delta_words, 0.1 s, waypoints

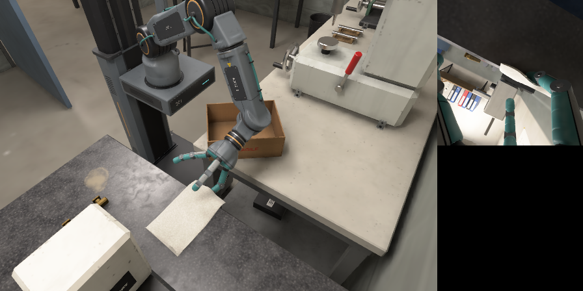R -81 648 450, -66 40 -64, 69 0 -72, 107, tips 0 -109 129, 33 19 147, -33 19 147. Camera 771, -2 73 68, 100 3 0

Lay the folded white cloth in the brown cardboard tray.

R close 8t500499500i493496502m507496502
